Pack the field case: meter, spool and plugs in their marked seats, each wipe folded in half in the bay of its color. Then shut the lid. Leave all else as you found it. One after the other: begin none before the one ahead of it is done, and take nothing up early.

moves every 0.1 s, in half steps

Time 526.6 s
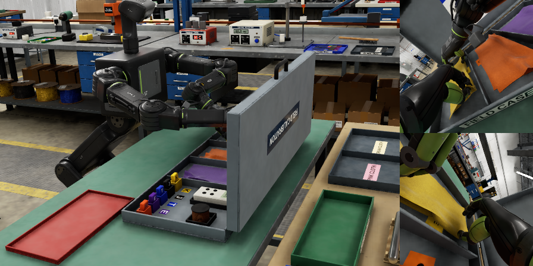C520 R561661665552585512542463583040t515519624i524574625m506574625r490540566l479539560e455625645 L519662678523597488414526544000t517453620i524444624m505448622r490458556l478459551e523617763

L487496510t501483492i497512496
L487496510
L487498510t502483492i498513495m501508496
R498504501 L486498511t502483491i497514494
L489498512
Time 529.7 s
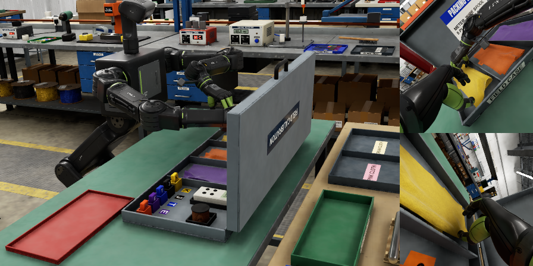C520 R561661665552585512542463583041t515519624i524574625m506574625r490540566l479539560e455625645 L516646695519597482432526569039t514480624i524426625m506426625r490459566l479461559e532609785

L511486543500536500500
L511484543500534500500t500503500i500497500m500497500
Rt502498500 L511484543500534503500t500502500
L511484543500534503500t500503500i500497500m500497500
L512484541500534500500
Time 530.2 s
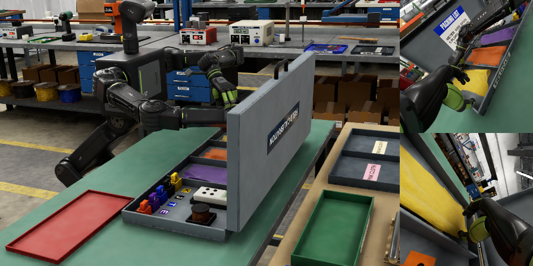C520 R561661665552585512542463583040t515519624i524574625m506574625r490540566l479539560e455625645 L519643706511597477458525587046t515483624i524423625m506422625r490459566l479461559e534609809

L511484540500534500500t500502500i500498500m500498500
L509486534500528500500e490490559
Rt503498501 L506490523500520500500t500501500e492490542
L502494512500510500500
Rt503499501 L501498504
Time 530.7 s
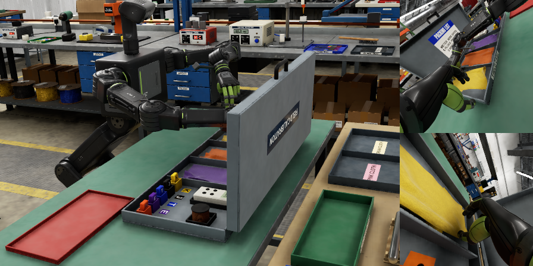C520 R561661665552585512542463583040t514519624i524574625m506574625r490540566l479539560e455625645 L521640713506597475478526594050t515485624i524421625m506421625r490459566l479461559e532608822

hold
hold
hold
hold
R498500501e500500503 L498496501e503496500
R498492501e500492503 L498486501e503488500
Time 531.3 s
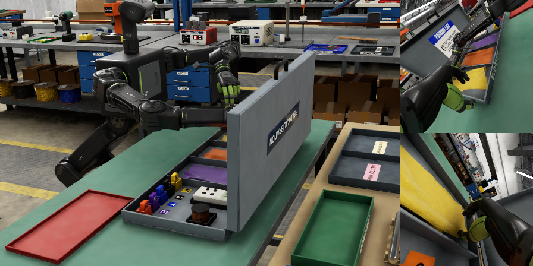C520 R561661665551585512542463583040t516519625i524574625m506574625r490540566l479539560e455625645 L521640713506597475478526594050t515485624i524421625m506421625r490459566l479461559e532607822

R498478501e501476502 L498474501e503476500
R497462502t500500499e500464500 L497462500e502466499
R497446502t498501499e499456498 L497450500e502456499
R498448501e500458500 L498450501e502458499
R497458500e501464502 L498460501e500466500
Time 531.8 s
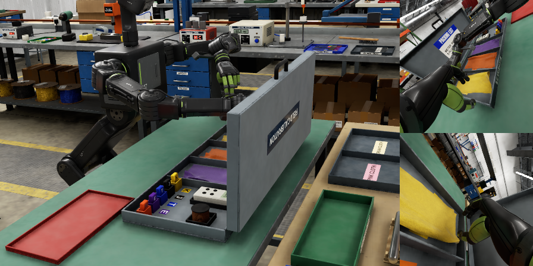C520 R561651665552585512542463583040t516519624i524574625m506574625r490540566l479539560e455616645 L521629713506597475478526594050t515485624i524421625m506420625r490459566l479461559e532598822

R497464500e501468502 L498464501e503468500
R498464501e501468502 L498466501e503466500
R498468501e502468503 L498468501e501468502
R497462502e501466502 L498464501e500466500
R498464501e500466503 L497464500e502468499
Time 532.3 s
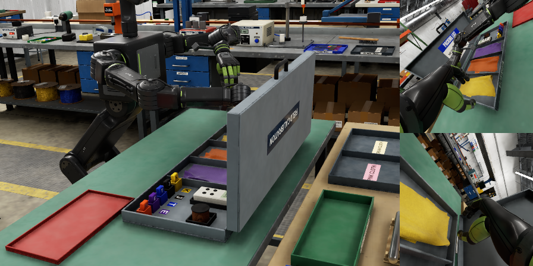C520 R561641665551585512542463583040t515519624i524574625m506574625r490540566l479539560e455606644 L521620713506597475478526594050t515485624i524421625m506420625r490459566l479461559e532589822

R498464501e501468504 L497464500e502468499
R498460501e501466504 L498460501e503462500
R498458501e500460503 L498458501e501460502
R497462502e501462502 L497462502e500464500
R496462501e501466502 L496464501e500468500
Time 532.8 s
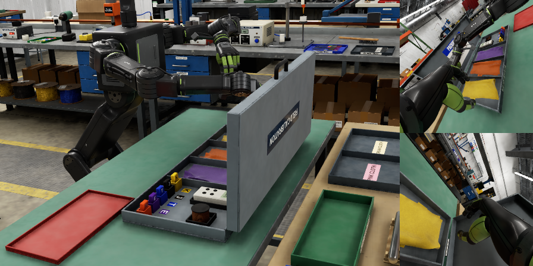C520 R561632665551585512542463583040t515519624i524574625m506574625r490540566l479539560e455597644 L521610713506597475478526594050t515485624i524421625m506420625r490459566l479461559e532579822

R497462500e502466503 L498464501e503466500
R498460501e502462503 L498460501e503462500
R498460501e502464503 L498460501e503462500
R497464502e502468503 L498466501e500468500
R497476502e504472505 L497478500e503474500
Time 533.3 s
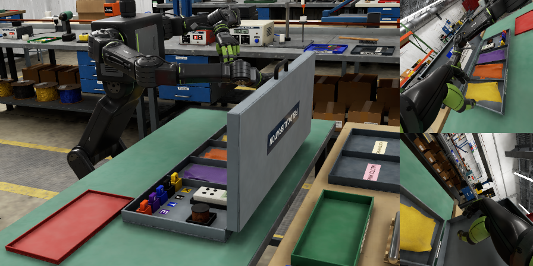C520 R561622665551585512542463583040t515519624i524574625m506574625r490540566l479539560e455587644 L521601713506597475478526594050t515485624i524421625m506420625r490459566l479461559e532569822

L496490501
R498496501
L498498501
L498494501
hold
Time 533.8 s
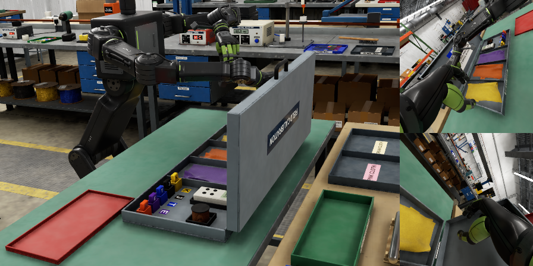C520 R561622665551585512542463583040t515519624i524574625m506574625r490540566l479539560e455585645 L521600713506597475478526594050t515485624i524421625m506420625r490459566l479461559e532568822

R496494498502502499500t500501500i500499500
R491486489502508496500i499500500 L502500512
R484476480505514493500i500499500 L504504525
R477462467510520490500t500505500i500497500m500497500r500500499l500500499 L507506538
R472452458513526487500t499500500i500499500m500499500r499500500l501500500 L512508547
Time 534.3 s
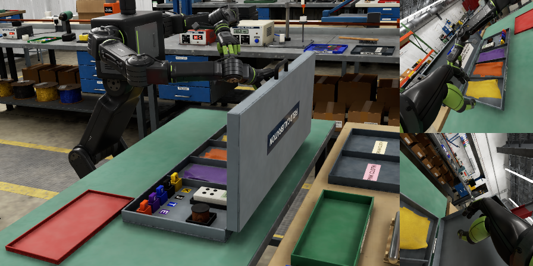C520 R558616659558581510549456575036t515522624i524572625m506573625r490540566l479539559e448585640 L523602719506597475478526594050t515485624i524421625m506420625r490459566l479461559e531568827

R468448454513528487500t500505499i500498499m500498499r500500499l500500499 L517510553
R467448452513528487500t500501500i500499500m500499500r500500501l500500501 L516510556
R469450451513530487500t500500501i500500501 L518510555
R470450452514530486500t500499500i500501500m500501500 L517512553
R470450452513528484500t500505499i500498499m500498499r500500499l500500499 L517512553
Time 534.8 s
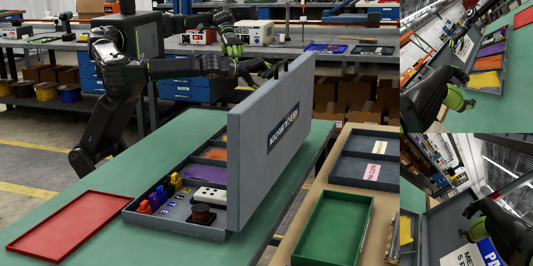C520 R552604647568574503560443556035t515522625i524571626m506572625r490540567l478539560e431582631 L527605732506597475478526594050t515485624i524421625m506420625r490459566l479461559e524571843

R470448452512528486500t500501499i500498499m500500501r500500499l501500500 L514512553
R471450451513530487500t500505500i500497500m500498500l501500499 L514510553
R474450451514530486500t500499501i500499501m500498501l501500500 L514510553
R477452452514530486500t500503500m500498499 L512508544e473496537
R480452452513528487500t500499500m499500500 L509506531
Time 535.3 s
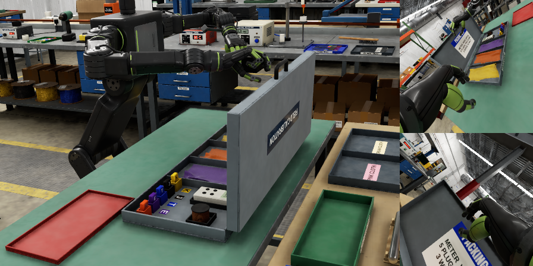C520 R545590632576564491564428528028t515526624i524569626m506569625r490540566l479539559e418575627 L532608746506597475478526594050t515485624i524421625m506420625r490459566l479461559e515572856

R482454448512528486500t500499500m500499500
R485458446512530486500t500499500i500499499m500501500 L501502504
R489456445513530487500m500499500
R490456442513530487500i500499500
R492458442513530487500t500504500i500498500m500498500r500500499e501464504
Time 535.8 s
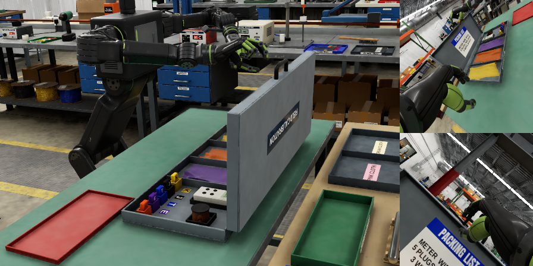C520 R542578616579556477558419502028t515526624i524568625m506569625r490540566l479539559e414563627 L532609747506597475478526594050t515485624i524421625m506420625r490459566l479461559e514572857

R495458443513530487500t500499500i500501500m500501500r500500501
R496456444513530487500t500504500i500499500m500498500r500501500
R496460444511528488500t500499500i500501500m500499500r500500501
R497468454510524490500
R498476468507518492500
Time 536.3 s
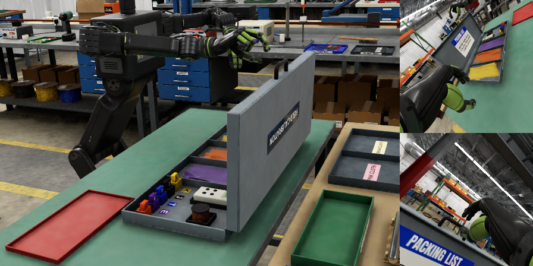C520 R541569601578551463547414480026t515527624i524568625m506567625r490540566l479539559e416558628 L532608747506597475478526594050t515485624i524421625m506420625r490459566l479461559e514572857

R499488486503510495500
R498494497
hold
hold
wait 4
R506500501500500503500t500502500m500499500r500500499
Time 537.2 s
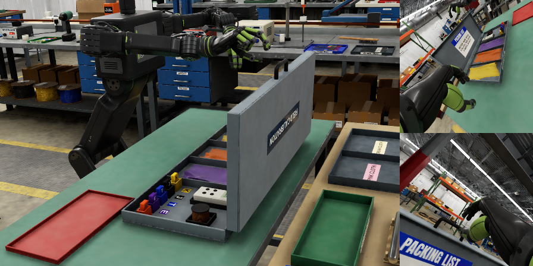C520 R541568600577550462545414478026t515526624i524568625m506567625r490540566l479539559e417557628 L532608747506597475478526594050t515485624i524421625m506420625r490459566l479461559e514572857

R515502496502500506500t500506499i500498500m500497499r500500498l500500499
R527506492503500508500t500502500i500499500m500499500r500500499l499500500e536484510
R534510488505500509500t500506498i500497499m500497499r500500498l500500499
R534508488503500508500t500499500i500501500m500501500r500500501l500500501
R528508490502500506500t500504500i500498500m500498500r500501500l500500499
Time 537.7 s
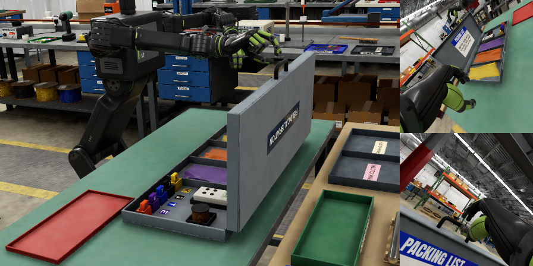C520 R550571597574557463551418475020t515531623i524566625m506565624r490540565l479539559e425554631 L532609747506597475478526594050t515485624i524421625m506420625r490459566l479461559e514572857

R521510491t501507499i499497500m500497500r500500497l500500497
R514510492t501510498i499495499m500495499r500500497l501500497
R513510494t499494501i500500501m500502501r500500502l500500502
R513510494i501502501r500500502l500500502
R513512494t499489502r500500502 L498498501
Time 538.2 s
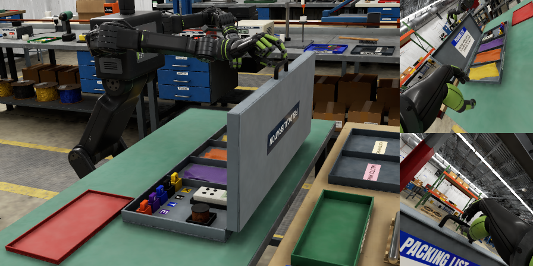C520 R554574595573558463552418475020t515530624i524565625m506565625r490540565l478539559e431557632 L532608747506597475478526594050t515485624i524421625m506420625r490459566l479461559e514572857

R515510493t499492502m500501500r500500501l500500501
R505502496t500498501
Rt500501500
hold
Rt500508499i500495500m500496500
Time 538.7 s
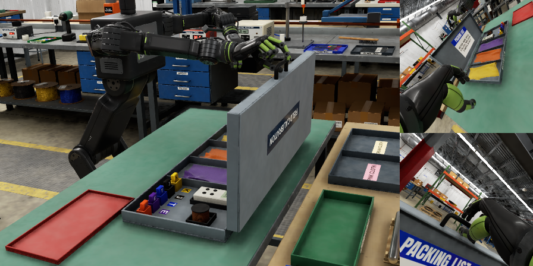C520 R555575594573558463552418475023t515527625i524565625m506565625r490540566l478539559e433558632 L532608747506597475478526594050t515485624i524421625m506420625r490459566l479461559e514572857

Rt500506500
Ri500494500m500495500
Rt500499500i500494500m500495500
Ri500494500m500495500
Ri500494500m500495500
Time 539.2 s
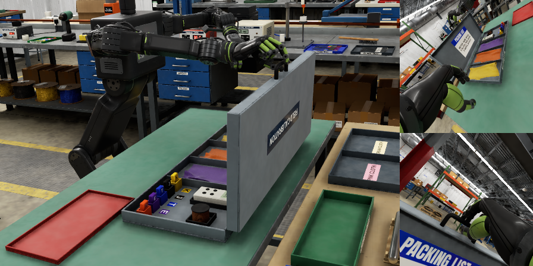C520 R555575594573558464552418475011t515531624i524556626m506557625r490540566l478539559e433558632 L532608747506597475478526594050t515485624i524421625m506420625r490459566l479461559e514572857

Ri500494500m500495500
Rm500495500
R498498501i499498499m500495500
Rt501507499i498495498m500499499
Rt502514496i498493497m500496497r500500497l501501498
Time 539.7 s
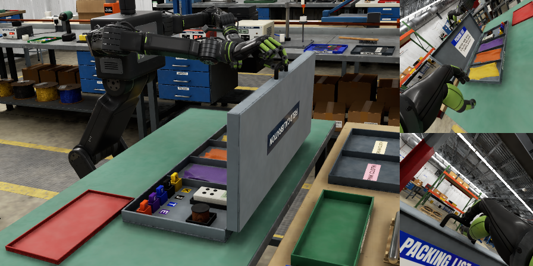C520 R555575594573557463552418475005t515532624i524552626m506553625r490540566l478539559e433558632 L532608747506597475478526594050t515485624i524421625m506420625r490459566l479461559e514572857

Rt502520493i497489496m499493495
Rr500500497l501500497
Rt502518494i497488495m499492496r500500497l500500498
Rt502517494r500500497l500500498
Rr500500497l500500498
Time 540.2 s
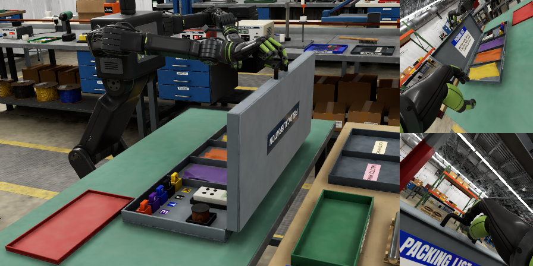C520 R556575594573558464552418475001t515535624i524551625m505551624r490540561l479540556e433559632 L532608747506597475478526594050t515485624i524421625m506420625r490459566l479461559e514572857

Rr500500497l501501498
hold
Rr500501497l500501498
hold
R491496505
